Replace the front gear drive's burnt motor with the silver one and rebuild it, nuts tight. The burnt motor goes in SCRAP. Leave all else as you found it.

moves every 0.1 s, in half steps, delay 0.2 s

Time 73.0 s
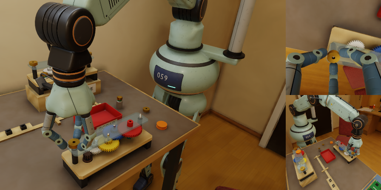C529 R468589347500600500592500538028t500478646i519511647m482511647e506497420

R500500500500616500500
R500500500500618500500
R500500500500618500500
R500500500500618500500
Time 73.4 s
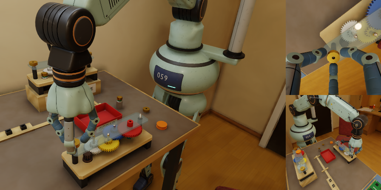C529 R468589347500600500588500453031t500477646i520512647m480512647e506497420

R500500500500618500500
R500500500500618500500
R500500500502618501500
R500500500502616501500
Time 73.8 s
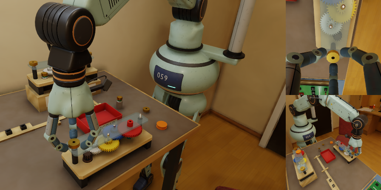C529 R468589347500600500518500402031t500477646i520512647m480512647e506497420

R500500500499618502500
R500502500499620502500
R500500500499618502500
R500500500500616500500
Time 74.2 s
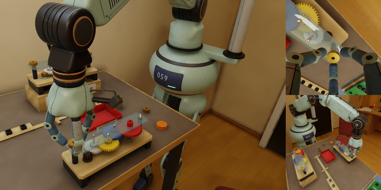C529 R468589347500600500435500424031t500477646i520512647m480512647e506497420

R500500500500616500500
R500500500499618502500
R500500500499616502500
R500500500500616500500
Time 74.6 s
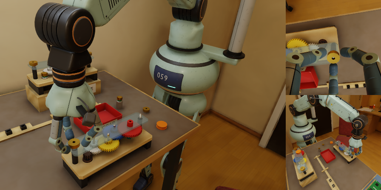C529 R468590347500600500400500502031t500477646i520512647m480512647e506498420

R500500500500618500500
R500500500499618502500
R500500500500618503500
R500500500502608501500
